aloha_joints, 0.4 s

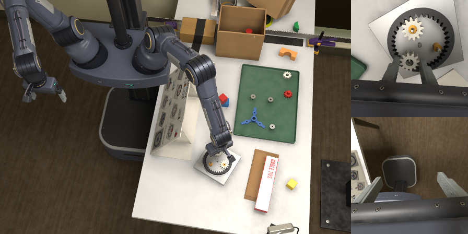R joints -14 11 5 95 -20 81 24, 409 -177 439, 0 0 -100, 0 -100 0, 110. L joints 28 52 -19 85 -7 36 1, 407 492 59, -10 0 -100, 56 -83 -5, 39. Torso joints 585. Base. Camera 1100 454 1792, -44 -9 -90, -13 99 -4
[0.495, 0.908, -0.327, 1.479, -0.125, 0.636, 0.022, 0.35, -0.241, 0.197, 0.090, 1.664, -0.353, 1.410, 0.410, 1.00, 0.585, 0.000, 0.000, 0.000]

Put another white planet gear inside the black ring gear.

[0.490, 0.928, -0.335, 1.472, -0.129, 0.631, 0.033, 0.26, -0.242, 0.197, 0.090, 1.664, -0.352, 1.410, 0.411, 1.00, 0.585, 0.000, 0.000, 0.000]
